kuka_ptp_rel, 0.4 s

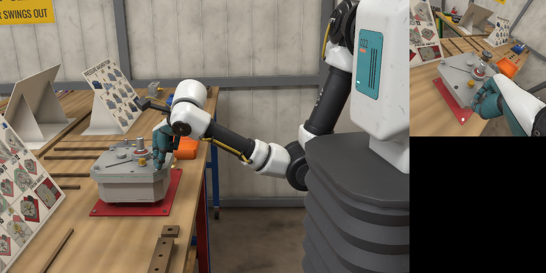R joints 12 5 110 -27 -98 70, 453 -343 1019, 24 7 -97, 26 -96 0, 0, tips 15 36 124, 16 59 126, 7 44 71, -9 40 63, -21 39 57. Torso joints 462. Base. Camera 414 702 1442, -8 -94 -32, -99 10 -4

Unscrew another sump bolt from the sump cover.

PTP_REL {A1 -2.99, A2 13.39, A3 5.55, A4 28.67, A5 5.71, A6 -37.18}
SET_middle({middle_x 0.1, middle_y 0.3, middle_z -4.6})
SET_ring({ring_x -0.4, ring_y -0.1, ring_z -3.3})
SET_little({little_x -0.5, little_y 0.2, little_z -2.7})
